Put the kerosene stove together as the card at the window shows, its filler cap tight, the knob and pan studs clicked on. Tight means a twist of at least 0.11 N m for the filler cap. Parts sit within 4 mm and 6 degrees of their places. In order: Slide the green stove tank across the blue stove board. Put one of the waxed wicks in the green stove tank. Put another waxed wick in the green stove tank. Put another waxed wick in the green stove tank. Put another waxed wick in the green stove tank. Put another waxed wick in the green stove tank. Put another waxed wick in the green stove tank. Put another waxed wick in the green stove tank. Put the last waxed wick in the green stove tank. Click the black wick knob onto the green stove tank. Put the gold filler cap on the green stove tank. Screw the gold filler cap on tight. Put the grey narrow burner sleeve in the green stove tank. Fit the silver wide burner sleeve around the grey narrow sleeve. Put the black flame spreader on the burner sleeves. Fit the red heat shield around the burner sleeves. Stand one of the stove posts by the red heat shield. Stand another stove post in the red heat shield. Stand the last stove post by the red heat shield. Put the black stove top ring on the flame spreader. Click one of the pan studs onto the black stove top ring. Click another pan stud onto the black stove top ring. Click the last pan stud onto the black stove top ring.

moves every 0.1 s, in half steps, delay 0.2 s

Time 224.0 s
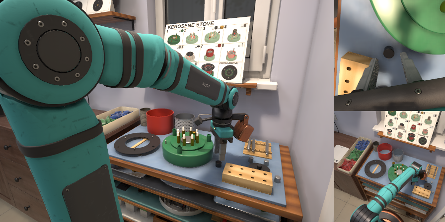C518 R547601408500600500492500600042

R500520498
R498540498
R498552498
R498546498
R500528498500500500500
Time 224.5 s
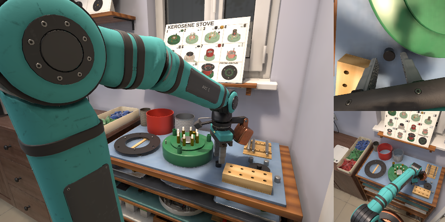C518 R547606408500600500492500600042

R498514498500500500470
hold
R498498500
hold
hold
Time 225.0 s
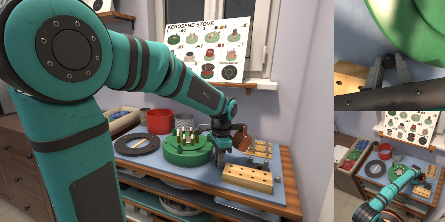C518 R547611408500600500492500600023

hold
R500496498
R500488498
R498476498
R498452500
R494430500
R488402503498496500500
R477384506498490500500
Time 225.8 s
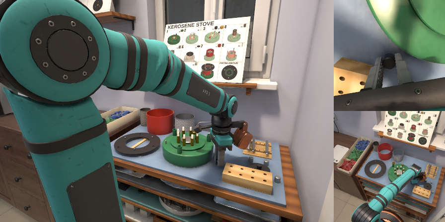C518 R547607408500600500492500600023

R455382514500486500500
R431396523500484502500
R405426535500482502500
R387452542500482502500
R378476547500482502500
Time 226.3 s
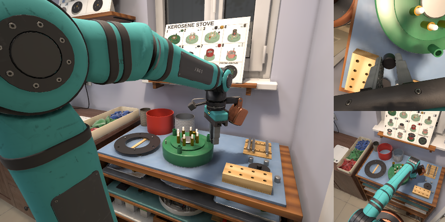C518 R540584410501600500485500599023

R375490552502482502500
R376506555501482502500
R379520557501484502500
R392538553
R409552548
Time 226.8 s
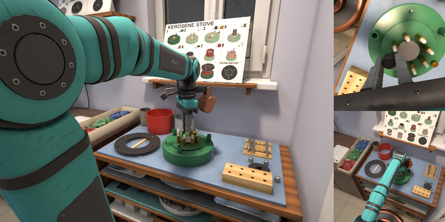C518 R514578421501600500471501596023

R436558533501498503500
R464556517
R485536506
R496516499
hold
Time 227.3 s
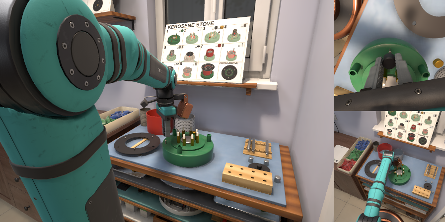C518 R496589430500600500467500594023

hold
hold
R501502498
R501504498
R501508498
R501508498
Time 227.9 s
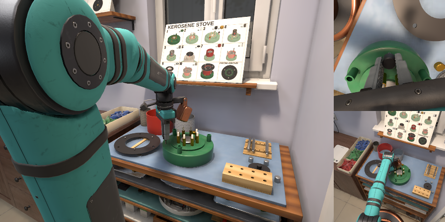C518 R495591431500600500467500594023

R501512498
R501516498
hold
hold
R499500497501500498500
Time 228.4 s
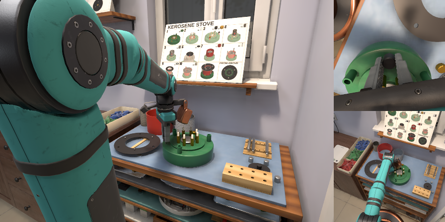C518 R496594431500600500467500594023

hold
hold
R500502500
R500508500
R500512500
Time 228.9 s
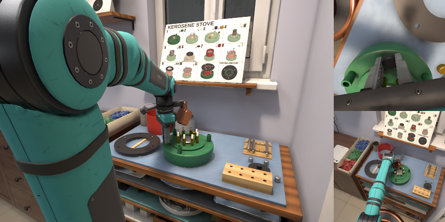C518 R496595430500600500467500594023

R499512497
hold
hold
R501502498
R501496498
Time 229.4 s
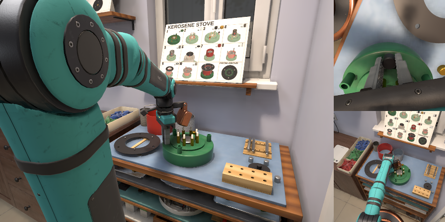C518 R496596431500600500467500594023

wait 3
R501496498500500500515
R501496498500500500513
hold
R499494497
R499480497
R498464499500496500500
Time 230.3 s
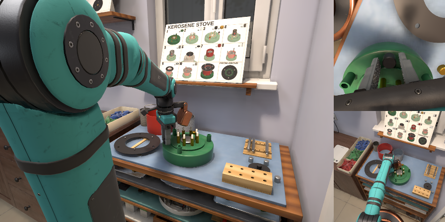C518 R496596431500600500467500594036

R499450502500480500500
R500444506500458500500
R503440514500436500500
R503442521498424499500
R504448531500418500500
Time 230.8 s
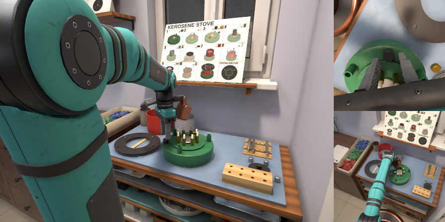C518 R496588431500600500457500590036

R505454538500418500500
R508462540500416500500
R508468541500416500500
R508474544500416500500
R508480544500416500500
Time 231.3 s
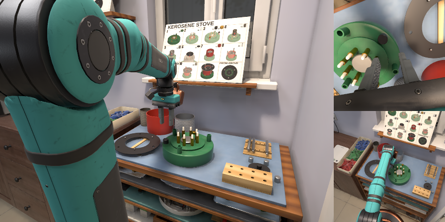C518 R497577438500600500412500548036

R508486543500416500500
R511490543500416500500
R511498544500418500500
R513504545500418500500
R513514541500416500500
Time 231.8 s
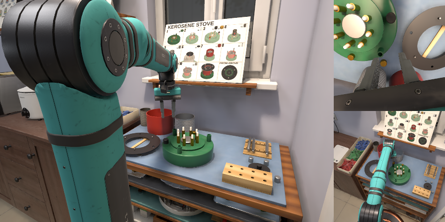C518 R499574447500600500400500491036

R513518539502416501500
R514524534500416500500
R515526533500416500500
R515532530500416500500
R514534529500416500500
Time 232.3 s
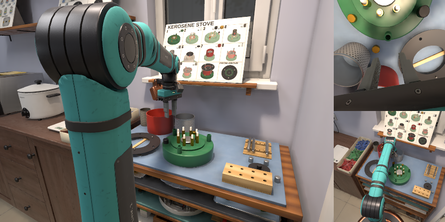C518 R502577458500600500431500427036

R513538525500418500500
R514542525500418500500
R514546523500416500500
R512548523500416500500
R511552522500420500500
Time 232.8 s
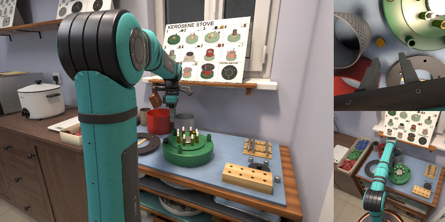C518 R505585465501600500490500401036

R511552518500426500500
R509548513500438500500
R506540507500454500500
R502522501500474500500
R499508497500488500500
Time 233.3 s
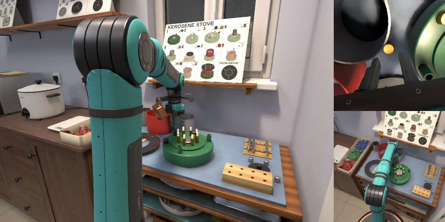C518 R508597470500600500548499412036

R499500497
hold
hold
R500518497
R500540497
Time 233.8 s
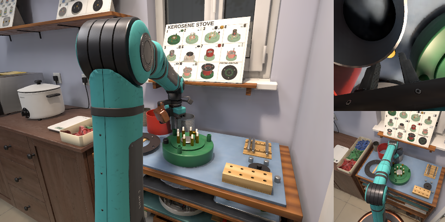C518 R508600470500600500558499419036

R500552497
R500546497
R501528496
R501512496502500501479
hold
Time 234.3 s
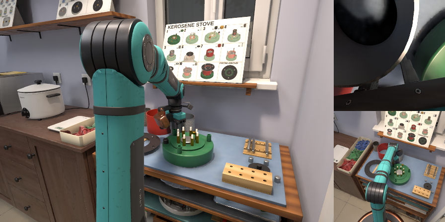C518 R508609470500600499558499419036

hold
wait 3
R498494499
R500486497
R500474497500502500500
R501454496500504500500
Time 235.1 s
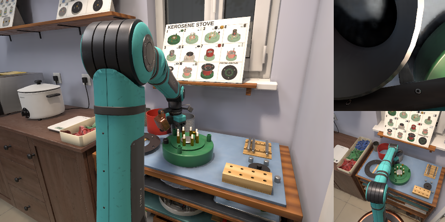C518 R508610470500600500558500419026

R503432495500510500500
R513408482500522500500
R525396466500532500500
R553406448500542500500
R579432436500546500500
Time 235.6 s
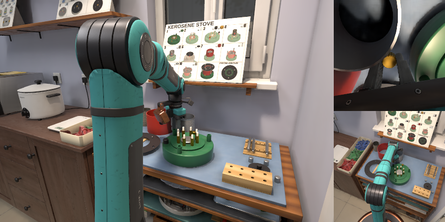C518 R508600469500600500553500415026

R597468435500544500500
R594496437501538498500
R568522455499526498500
R537534476499516498500
R512528490
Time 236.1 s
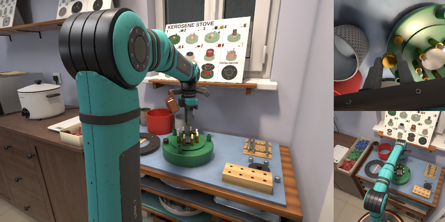C518 R525587457499600500523501403026

R503514496
hold
hold
R498500498
R499504496
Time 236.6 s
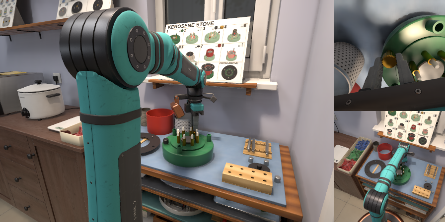C518 R529592454500600500516500401026

R499506496
R499508496
R498512498
R500516498
R500512498
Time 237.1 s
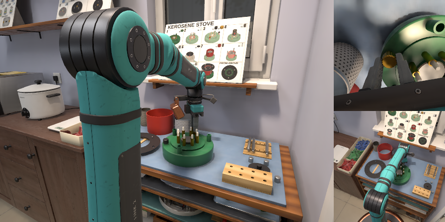C518 R529593453500600500516500401026

R500506498
hold
hold
R500500498500516500500
R500500498500538500500
R500500498502568500500
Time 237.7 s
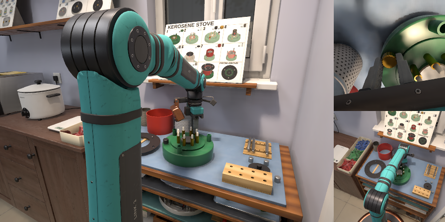C518 R529595454500600500516500401026

R500500498502590500500
R500500498500610500500
R500500498500620500500
R499500498500626500500
R499500498500628500500
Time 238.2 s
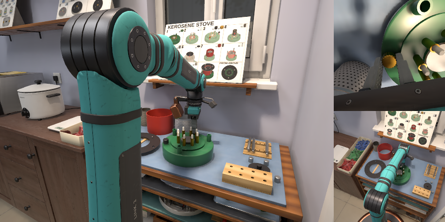C518 R529595454500600500465500406026

R499500499500628500500
R498500499500628500500
R499500497500628500500
R499500498500628500500
R500500498500628500500
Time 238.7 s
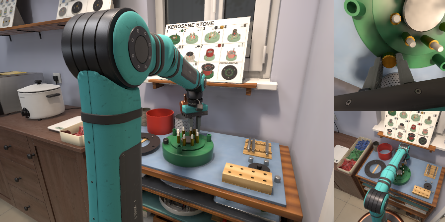C518 R529595454500600500403500477026

R500500498500628500500
R499500498500628500500
R499500498500628500500
R499500499500628500500
R498500499500628500500
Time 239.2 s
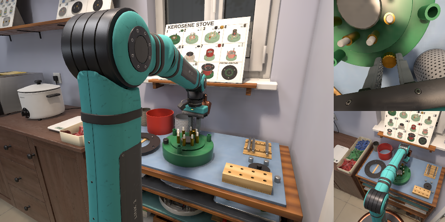C518 R529595454500600500421500561026

R498498499500628500500
R500498498500628500500
R500498498500624500500
R500498498500618500500
R499498498500604500500
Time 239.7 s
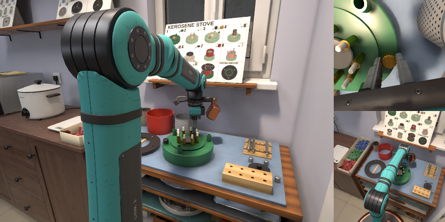C518 R529596454500600500518500598026

R499498498500586500500
R499498499500564500500
R498498499500544500500
R498498499500524500500
hold
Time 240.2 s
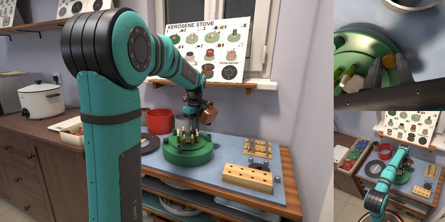C518 R529596454500600500581500558026

hold
hold
R500498500500502500515
R500498500500502500510
hold
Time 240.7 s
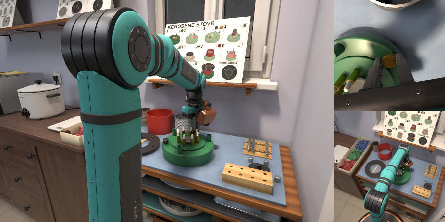C518 R529596454500600500587500549026

R499498497500496500500
R499498497500482500500
R499498497500462500500
R499498497500432500500
R500498497500406500500
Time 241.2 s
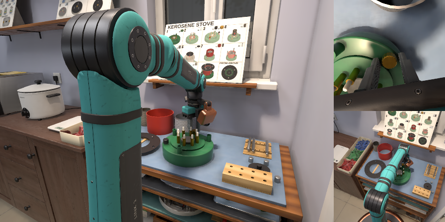C518 R529596454500600500584500554036

R500496497500388500500
R500496497500378500500
R499496498502372499500
R499498498502370499500
R500498498502370500500
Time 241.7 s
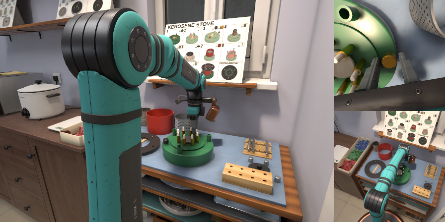C518 R529596454500600500532500595036

R500498498500370500500
R501496498500370500500
R501496498500372500500
R500496497500372500500
R500498497500372500500
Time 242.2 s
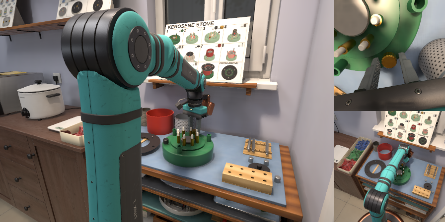C518 R529596454500600500429500570036

R499498498500370500500
R499496498500370500500
R500496498500370500500
R500496498500370500500
R501498498500370500500
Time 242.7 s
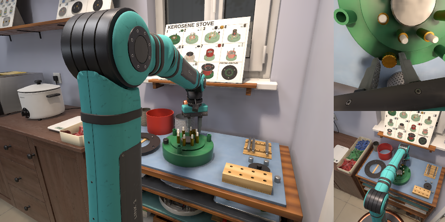C518 R529595454500600500401500487036

R501498498500372500500
R500498497499374501500
R499496498498380501500
R499496498500394500500
R500496500500410500500
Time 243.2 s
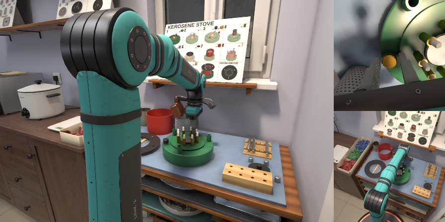C518 R529595453500600500467500406036

R500498498500434500500
R500498498500454500500
R500498498500474500500
R500498498500488500479
R501498498500498500500
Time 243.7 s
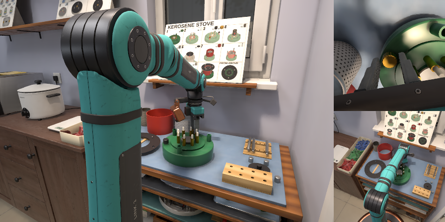C518 R529595454500600500524500403036

hold
hold
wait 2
R499498498500504500500
R499498498500518500500
R499498498500536500500
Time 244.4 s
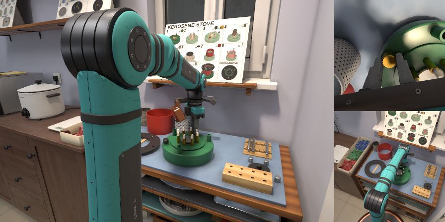C518 R529595454500600500526500404026

R499498498500564500500
R498498498500590500500
R500498498500610500500
R500498498500620500500
R499498498500624500500
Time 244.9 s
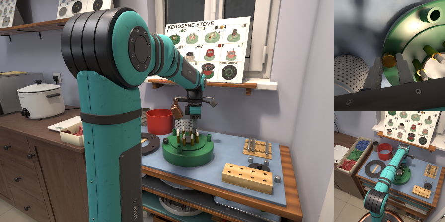C518 R529595454500600500483500401026

R499498498500626500500
R500498500500628500500
R500498500501628501500
R500498500502628501500
R500498500502626501500
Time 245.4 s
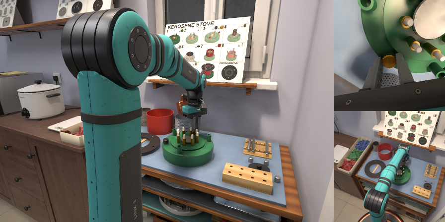C518 R529595453500600499409500459026

R500498500500626500500
R500498500500626500500
R500498500500628500500
R500498500502628499500
R502498499502628499500
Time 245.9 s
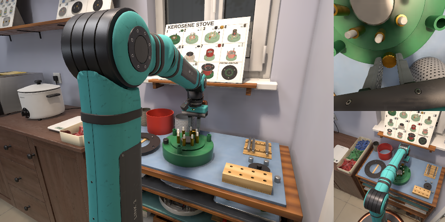C518 R529595453499600500415500553026

R501498498500626500500
R503498499500626500500
R503498499500626500500
R502498498500624498500
R502498498500618498500
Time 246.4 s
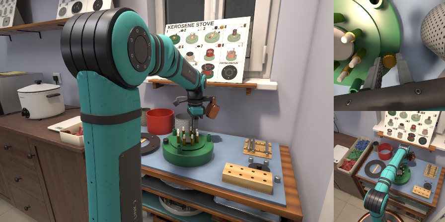C518 R529595454499600500498500600026

R501498498500604500500
R501498497500586500500
R502498499500564500500
R501498499500544500500
R501498499500524500500
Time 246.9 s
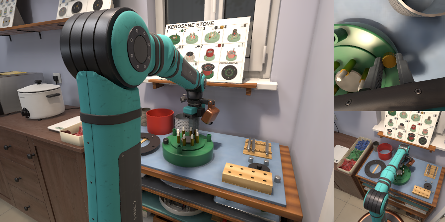C518 R529595454500600501572500570026

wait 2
R501498498500500500500
hold
R501498498500500500515
R501498498500500500510
hold
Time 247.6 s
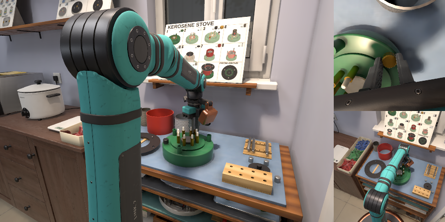C518 R529595454500600501582500557026

R500496497
R500496497500496500500
R500496497500482500500
R500498497500462500500
R500498497500434500500
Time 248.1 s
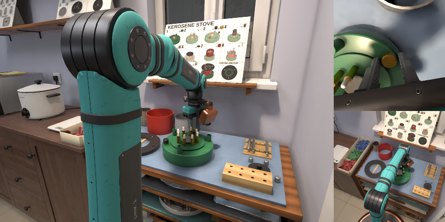C518 R529595454500600500581500558036

R500498497500410500500
R500498497500390500500
R499498498500380500500
R499496498502374499500
R500496498502374500500
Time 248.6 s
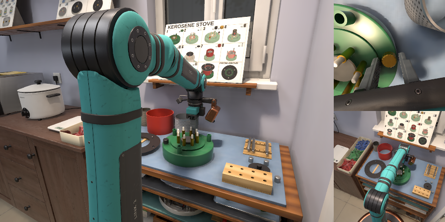C518 R529595454499600500533500595036

R500496498502374500500
R500498498500374500500
R501498498500372500500
R499498497500372500500
R499498499501374499500
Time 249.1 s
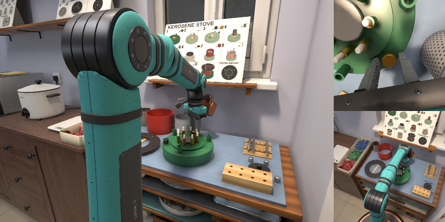C518 R529595454500600500439500579036

R499498498502374499500
R499496498500374500500
R500496498500372500500
R500496498500372502500
R500498498500374500500
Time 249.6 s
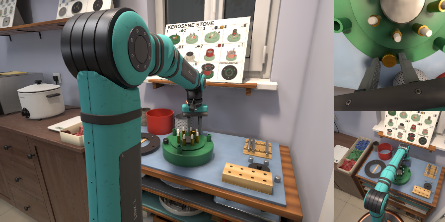C518 R529595454500600500400500493036

R501498498500374500500
R501498498500374500500
R500498497500376500500
R499496498500382500500
R499496498500398500500
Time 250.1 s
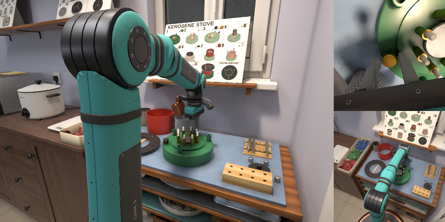C518 R529595454500600500451500413036

R500496498500414500500
R500498498500436500500
R500498498500456500500
R500498498500476500500
R500498498500490500479
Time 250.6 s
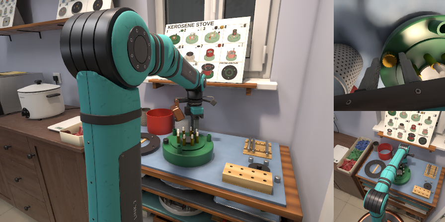C518 R529595454500600500519500402036

hold
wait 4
R499498498500504500500
R499498498500518500500
R499498498500536500500
R499498498500564500500
